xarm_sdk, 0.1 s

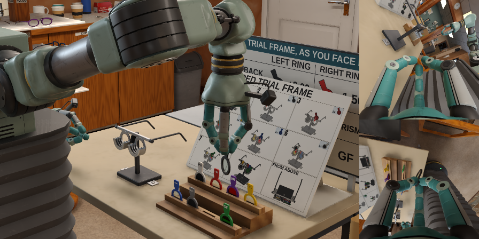R 326 -459 241, 0 1 -100, -93 37 0, 0, tips 0 -10 146, 6 4 145, -6 4 145. L 371 122 104, 15 -98 -11, 3 -10 99, 11, tips 0 14 147, 12 -7 146, -12 -7 146. Base. Camera -439 -1166 633, 64 70 -31, 74 -68 0
right.set_servo_cartesian([326.2, -459.4, 240.9, 180.0, 0.3, -111.4])
right.set_gripper_position(1)
right.move_thumb(0.0, -9.9, 146.0)
right.move_index(5.7, 4.3, 145.0)
right.move_middle(-5.8, 4.2, 144.9)
left.set_servo_cartesian([371.4, 121.7, 104.2, 96.1, 0.6, 9.0])
left.set_gripper_position(68)
left.move_thumb(0.0, 14.2, 146.6)
left.move_index(11.6, -6.7, 146.2)
left.move_middle(-11.6, -6.7, 146.2)
base.move(0.0, 0.0, 0.0)

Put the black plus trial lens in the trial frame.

right.set_servo_cartesian([314.5, -465.5, 216.6, 179.9, -0.1, -113.3])
right.set_gripper_position(0)
right.move_thumb(0.0, 2.1, 139.6)
right.move_index(-7.1, -4.1, 136.0)
right.move_middle(7.0, -4.1, 136.0)
left.set_servo_cartesian([371.6, 121.7, 104.1, 96.1, 0.6, 9.0])
left.set_gripper_position(70)
left.move_thumb(0.0, 14.0, 146.0)
left.move_index(11.8, -7.0, 146.3)
left.move_middle(-11.8, -7.0, 146.4)
base.move(0.0, 0.1, 0.0)
